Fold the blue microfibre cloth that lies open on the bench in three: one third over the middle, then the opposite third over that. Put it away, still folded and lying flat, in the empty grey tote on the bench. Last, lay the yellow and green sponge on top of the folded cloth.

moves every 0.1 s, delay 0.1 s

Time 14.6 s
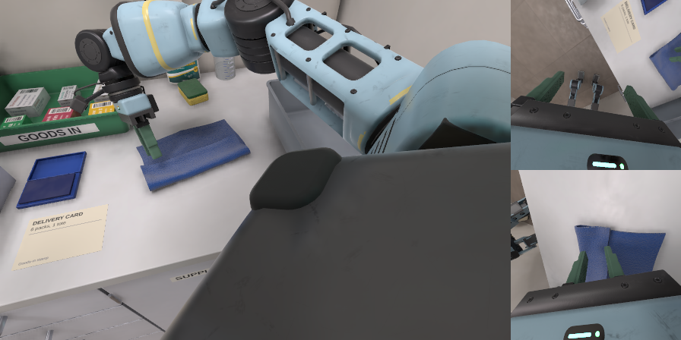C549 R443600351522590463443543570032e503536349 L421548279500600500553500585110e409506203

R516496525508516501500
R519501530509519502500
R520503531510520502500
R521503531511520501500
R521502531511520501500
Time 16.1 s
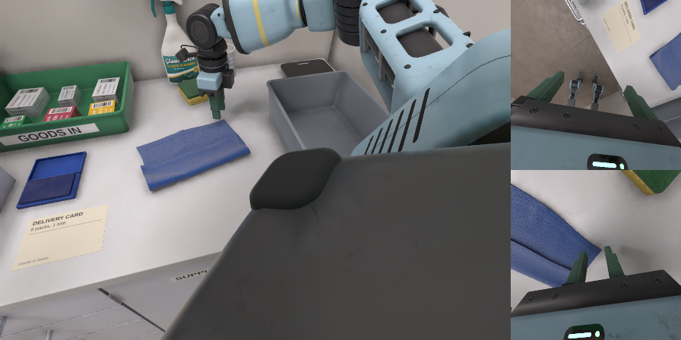C549 R475605394500600500522500597032e541530359 L421548279500600500553500585110e409506203

hold
hold
hold
R500505497500502500500
R501510493500504500500e504506501
R502512491500504500500
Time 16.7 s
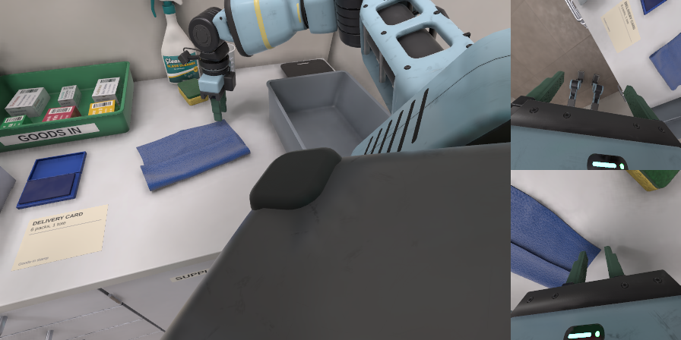C549 R476607394500600500524500597032e542531359 L421548279500600500553500585110e409506203

R502511492500504500500
R501507495
R500502498500501500500
hold
hold
hold
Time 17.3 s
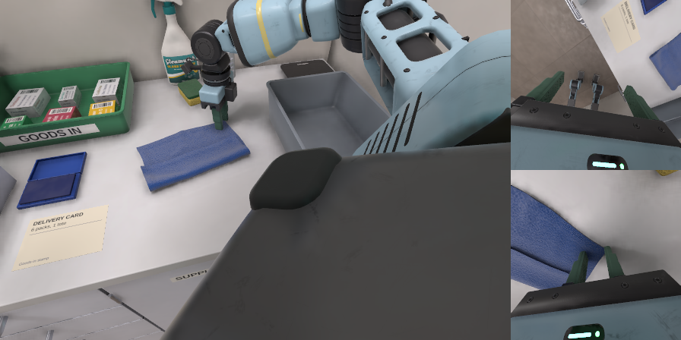C549 R477612391500600500529500596032e543533359 L421548279500600500553500585110e409506203

R500501500
R500503500
R500504500
R500504500
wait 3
R500504498500500500491
R500504496500500500490
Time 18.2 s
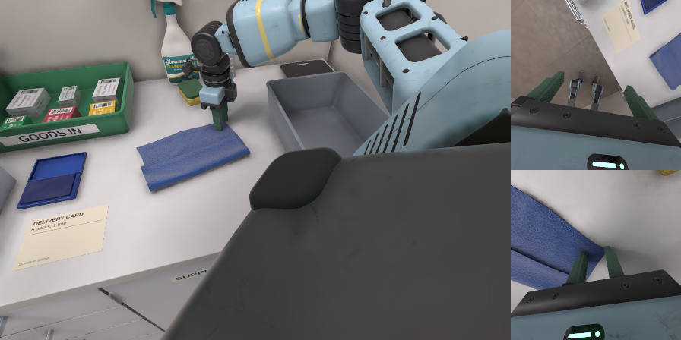C549 R476613391500600500529500596032e543533359 L421548279500600500553500585110e409506203

R500504496500500499490
R500504497500500499490
R500504496500500499490
R500504496500500500494
R500504496
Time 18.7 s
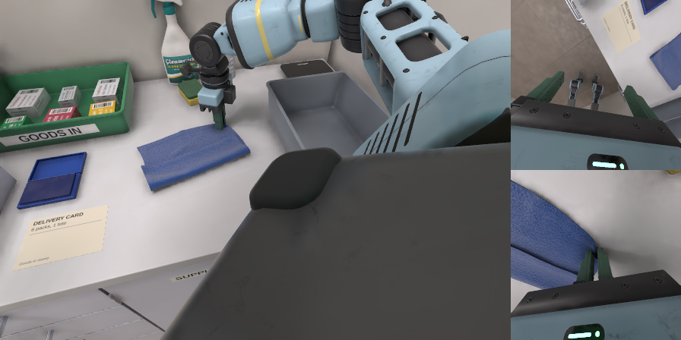C549 R476613389500600500529500596009e543533359 L421548279500600500553500585110e409506203

R500504496
hold
hold
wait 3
R501503499
R500498498
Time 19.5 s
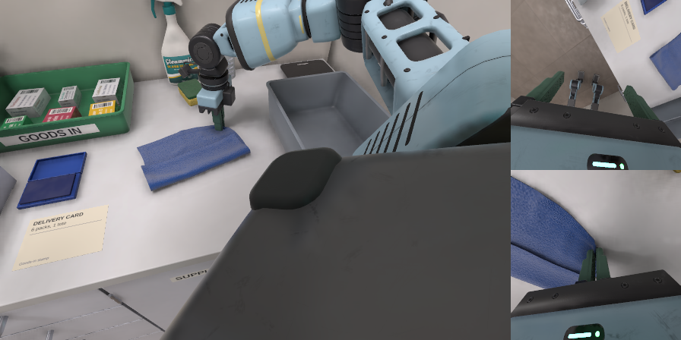C549 R475613387500600500529500596004e544533359 L421548279500600500553500585110e409506203

R500490495501500500500
R499476485507498504500
R498465473514497507500
R504470461515495508500
R511482453513493506500
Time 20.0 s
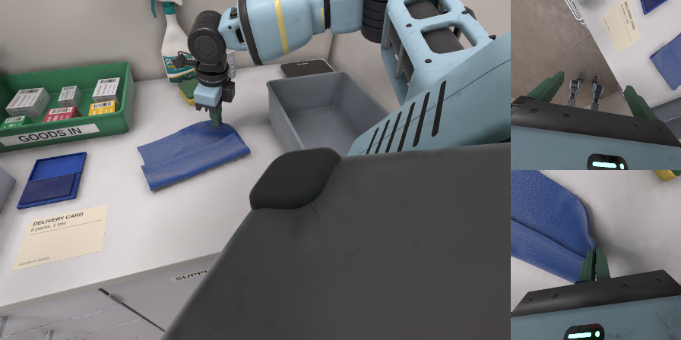C549 R475601378493599515526488596004e551529358 L421548279500600500553500585110e409506203

R517489450512491505500e532512496
R530500460511484501500
R546513474511475496500
R537518491509470493500
R517518505506471491500
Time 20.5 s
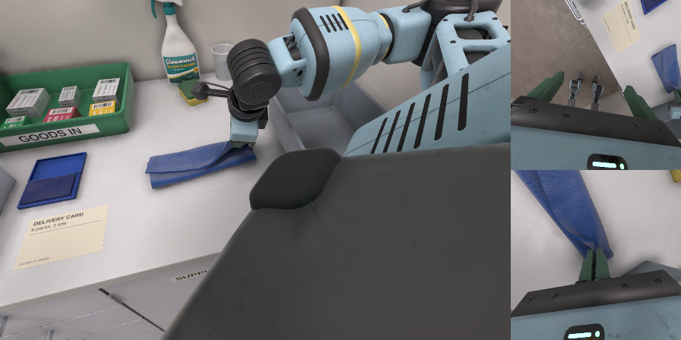C549 R491601358483593532495467594004e574538353 L421548279500600500553500585110e409506203

R504512508504481493500
R501505504501493497500
hold
hold
hold
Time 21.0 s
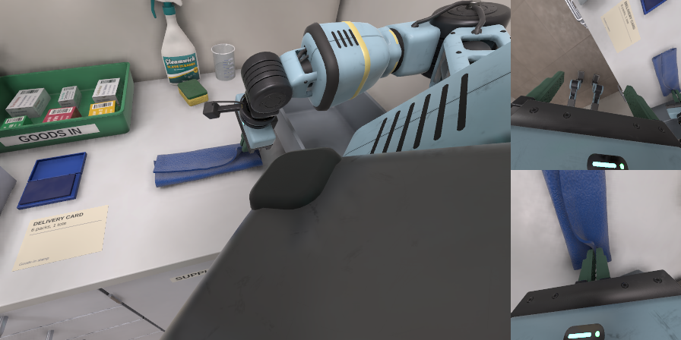C549 R493605361483593532471464589004e579543351 L421548279500600500553500585110e409506203

hold
hold
R499500500
hold
hold
hold
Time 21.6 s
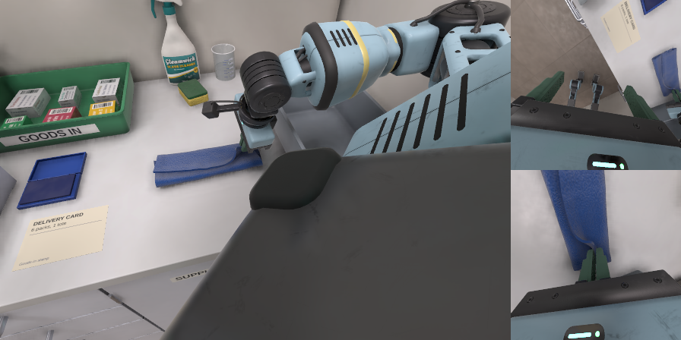C549 R493605361483593532471464589004e579542351 L421548279500600500553500585110e409506203

R503501499504492498500
R507503498508484497500
R508504498509482496500
R507503498508483496510
R505501498505489498500
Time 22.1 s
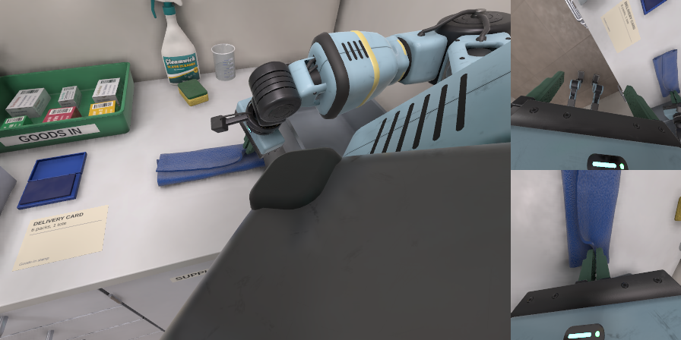C549 R495606360481591537454458578004e582545350 L421548279500600500553500585110e409506203

R504500498502496500517
R505497496
R506495495
R505491496
R504486497500501499505
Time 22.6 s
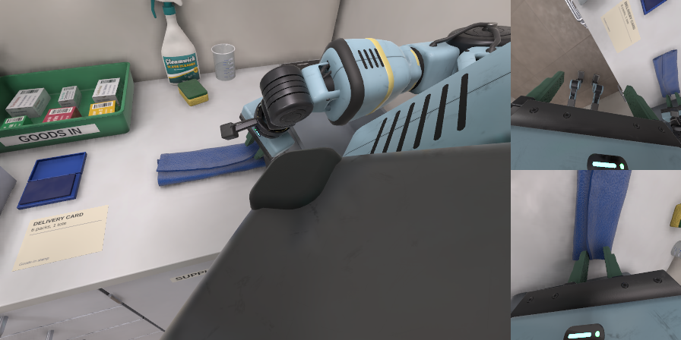C549 R499605358478590539446456572028e587549347 L421548279500600500553500585110e409506203

R500483498498503499500
R496484498494505498506
R490491500490509496500
R484500502486512495506
R480505503483514494500
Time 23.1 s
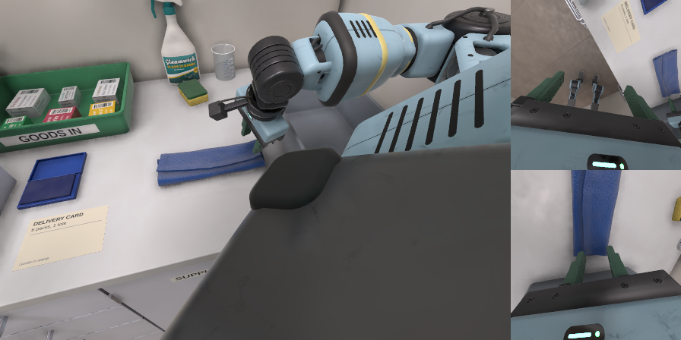C549 R496598357486594530453467581045e582545349 L421548279500600500553500585110e409506203

R479505503482515494505
R478504502483516494500e463479510
R480504501484515495500e466486507
R487502501490509497500e480494504
Re494498501
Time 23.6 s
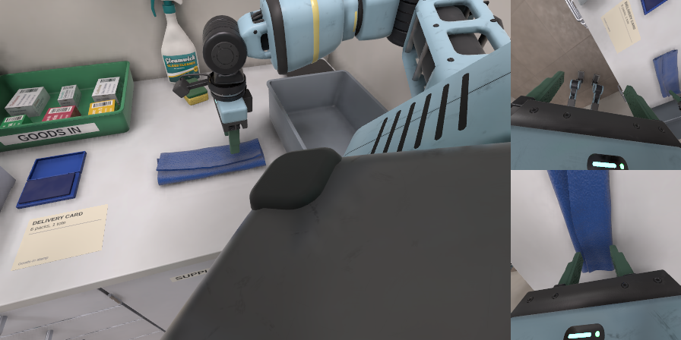C549 R485600358500600501476499597050e562531356 L421548279500600500553500585110e409506203

hold
hold
R500500500
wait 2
R501501500
hold
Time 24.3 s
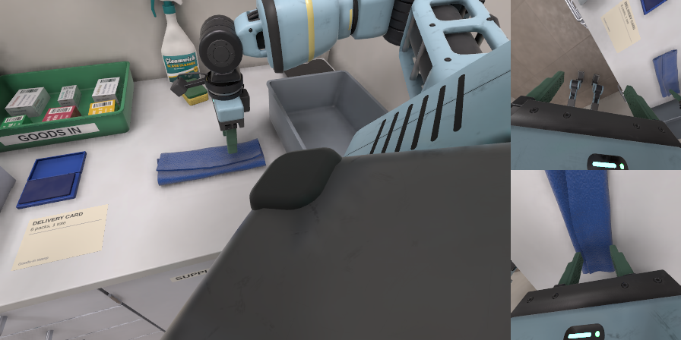C549 R485600358500600500477500597050e561530357 L421547279500600500553500585110e409506203

hold
hold
R501504499499501500500
R503509498
R504514498500502500500
R504516498500503500500
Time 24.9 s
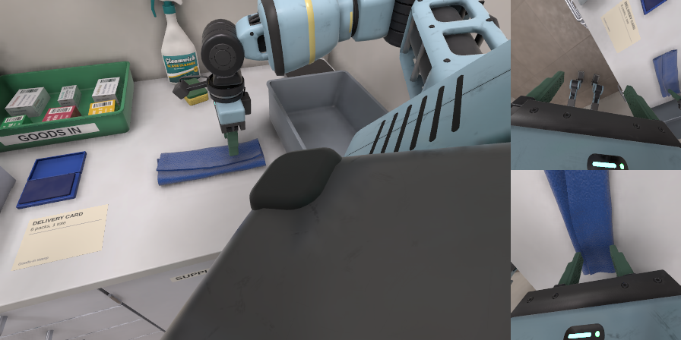C549 R485602358500600500478500597050e561531357 L421548279500600500553500585110e409506203

R503516498
R501514499
R500509500
hold
hold
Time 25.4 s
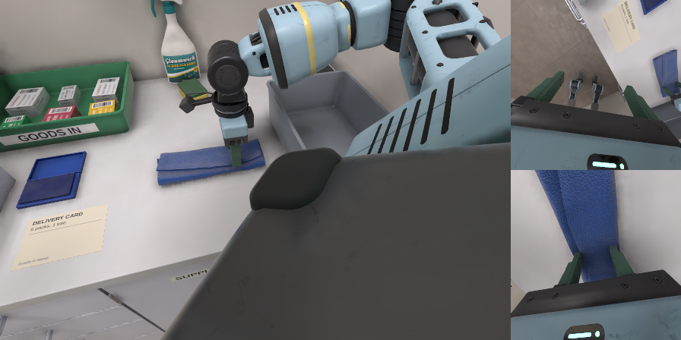C549 R486610357500600500480500598050e561533357 L421548279500600500553500585110e409506203

hold
R500501500
R500503500
R500504500
R500503500
R500502500500501500500
